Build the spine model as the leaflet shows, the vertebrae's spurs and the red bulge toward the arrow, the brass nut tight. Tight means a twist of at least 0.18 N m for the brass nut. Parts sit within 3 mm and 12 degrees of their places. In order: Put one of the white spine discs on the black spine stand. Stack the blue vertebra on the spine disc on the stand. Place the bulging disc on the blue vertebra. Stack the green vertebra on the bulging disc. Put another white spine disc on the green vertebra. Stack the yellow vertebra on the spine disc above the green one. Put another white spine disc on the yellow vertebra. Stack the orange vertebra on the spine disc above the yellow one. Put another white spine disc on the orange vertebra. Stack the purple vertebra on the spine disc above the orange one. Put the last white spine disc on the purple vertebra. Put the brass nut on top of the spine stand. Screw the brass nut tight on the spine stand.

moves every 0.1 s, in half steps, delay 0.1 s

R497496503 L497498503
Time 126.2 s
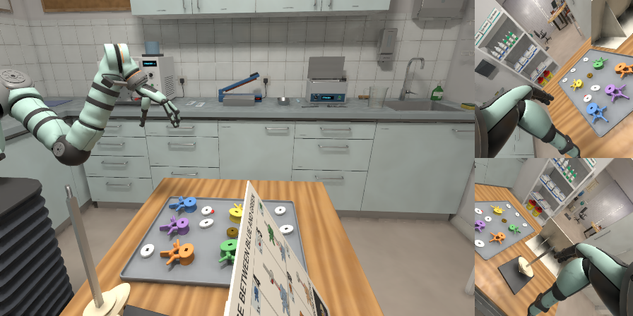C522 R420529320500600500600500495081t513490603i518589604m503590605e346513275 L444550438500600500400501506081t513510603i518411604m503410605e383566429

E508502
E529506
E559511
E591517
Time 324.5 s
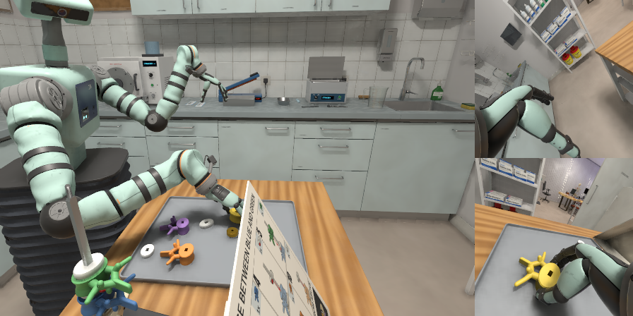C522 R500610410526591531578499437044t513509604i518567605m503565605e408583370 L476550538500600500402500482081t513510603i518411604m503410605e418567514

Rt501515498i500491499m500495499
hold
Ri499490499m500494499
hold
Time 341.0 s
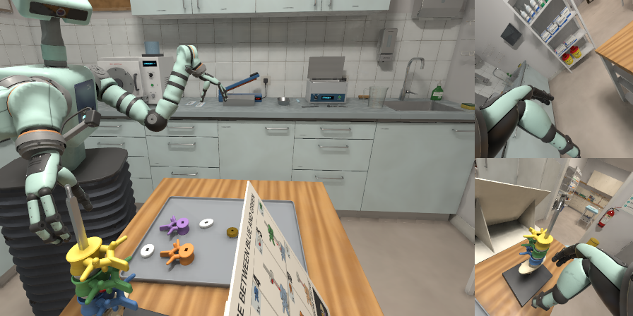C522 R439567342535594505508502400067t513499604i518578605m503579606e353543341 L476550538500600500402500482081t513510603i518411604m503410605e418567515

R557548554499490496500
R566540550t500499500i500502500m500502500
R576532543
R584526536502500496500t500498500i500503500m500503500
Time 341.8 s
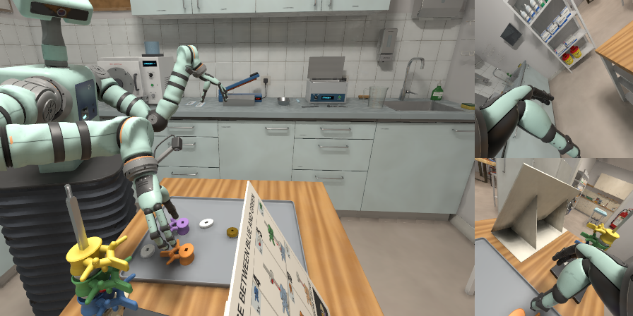C522 R474583358537593505509502400075t512495604i518583605m503583606e393533341 L476550538501600500402501482081t513510603i518411604m503410605e418567515

R593504516504510495500t500498500i499502500
R595508518503510498500t500498500i499502500m500503500
R595510518503510498500t500498500i500502500
R593510519502512496500t500498500i500502500m500502500
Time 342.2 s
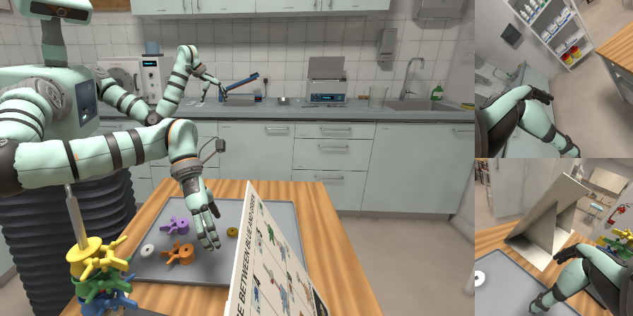C522 R495585361538592505501505400081t512493604i518586605m503586606e411547350 L476550537501600500402500482081t513510603i518411604m503410605e418567515

R592516520501512494500t500498499i500502499m500502499
R590522522499512496500t500498499i500502499m500503499
R584534524499514496500t500497499i500503499m500503500
R572546525498516497500
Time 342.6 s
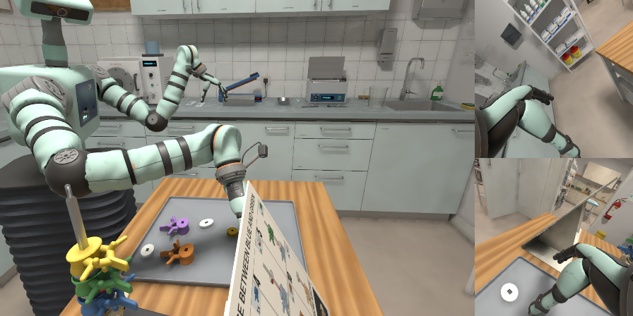C522 R515592366539592501491505401081t512491603i518586605m503589605e429555366 L476550538501600500402500482081t513510603i518411604m503410605e418567515

R551550524495516496500
R530548522495514496500
R517540515496510498500
R509528511496506498500
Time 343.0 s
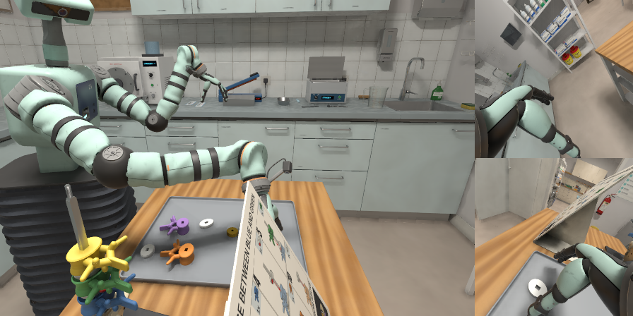C522 R524603369539592495481503402081t512489603i518589604m503590605e438558380 L476551538500600500402500482081t513510603i518411604m503410605e418567515

R503512508
R498502504500502500500
R497496502
hold
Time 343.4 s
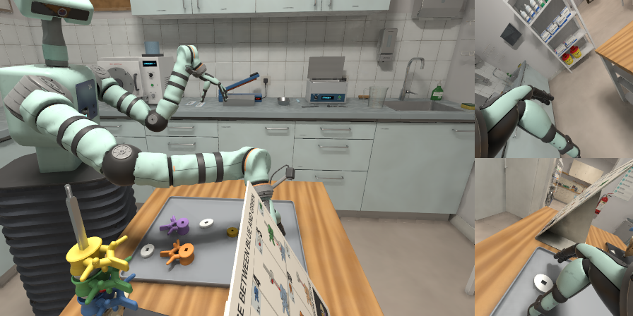C522 R525605370539592493479502402081t512489603i518589604m503590605e439558383 L476550538500600500402500482081t513510603i518411604m503410605e418567515

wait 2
Rm500499500
Ri499501500m500485499
Ri497501499m500462489
Ri496500499m501452469
Rm502466462
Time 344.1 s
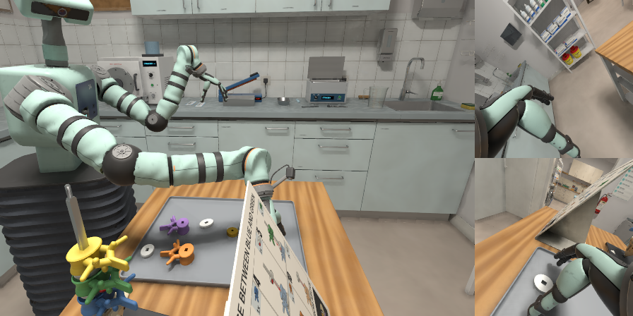C522 R525605370539592493479502402074t512489603i516589604m503562600e439558383 L476550538500600500402500482081t513510603i518411604m503410605e418567515

Ri498500500m501484473
hold
Rm500498494
hold
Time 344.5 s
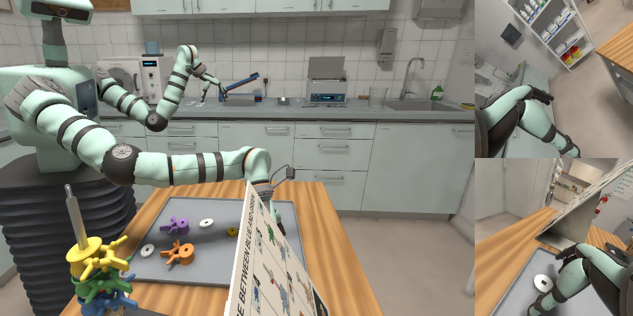C522 R525605370539592493479502402062t512489603i513589604m505537567e439558383 L476550538500600500402500482081t513510603i518411604m503410605e418567515

Rm501500496
hold
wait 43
Rt500502501i499498501
Rt500511502i499489502
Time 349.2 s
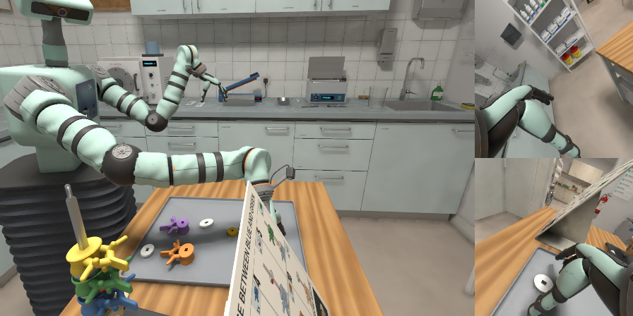C522 R525605370539592493479502402061t512489603i513589604m506537562e439558383 L476550538500600500402500482081t513510603i518411604m503410605e418567515

R497498502499500498500t500517501i500484501
Rt500512501
R498498501t500508500i500490500
R498500501500502500500i500495500
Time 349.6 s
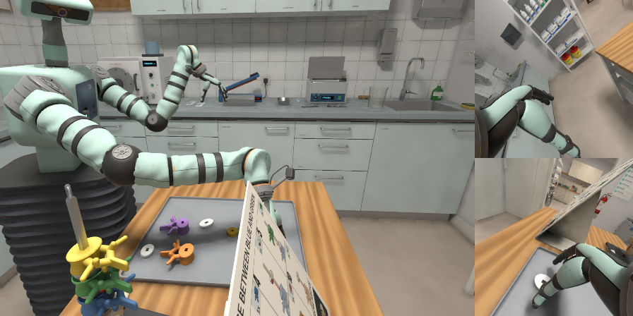C522 R525605370540591493479502402038t512504607i513573605m506537562e439559383 L476550538500600500402500482081t513510603i518411604m503410605e418567515

R497502502t500501498i500496500
R497502502t500505499i500498500
R497502502t500501500i500495500
R497502502i500499500
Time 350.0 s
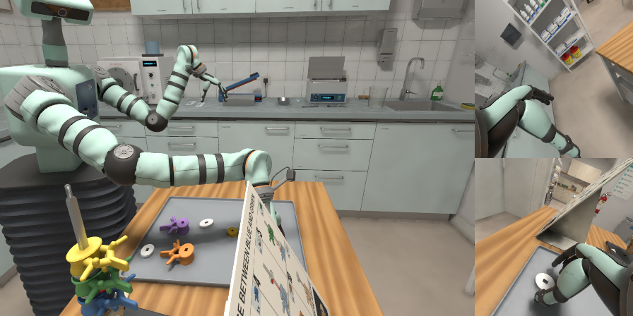C522 R525607370540591493478502402032t512508605i513568605m506537562e439559384 L476550538500600500402500482081t513510603i518411604m503410605e418567515

R496502501t500501500i500499500
R496504501t501507500i501495500
R497504502t500501500i500501500
R497502502t500502500i500499500
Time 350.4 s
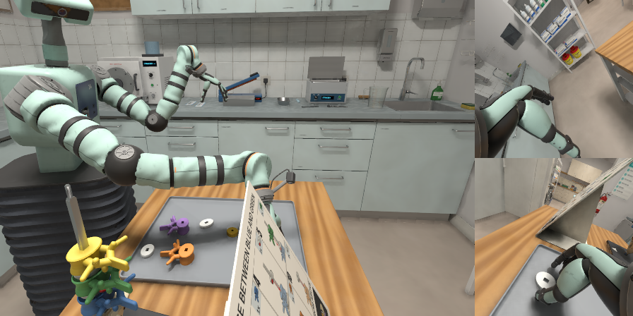C522 R525609370540591493478502402027t513511605i513564605m506537562e439559385 L476550538500600500402500482081t513510603i518411604m503410605e418567515

R497502502i500504500
R496504501
R496504501i500502500
R496502501
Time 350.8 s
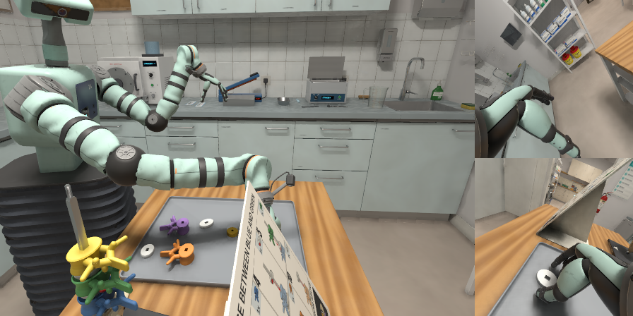C522 R525610370540591493478502402029t513511605i513567605m506537562e439560385 L476550538500600500402500482081t513510603i518411604m503410605e418567515

R497500502
R497498502
R497498502
hold
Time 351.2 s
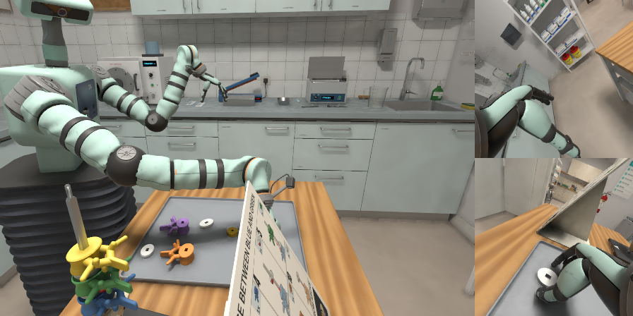C522 R525611370540591493478502402029t513511605i513567605m506537562e439560385 L476550538500600500402500482081t513510603i518411604m503410605e418567515

R497498502
hold
R496500501
hold
R497496502
R497496502500500500500i499501500
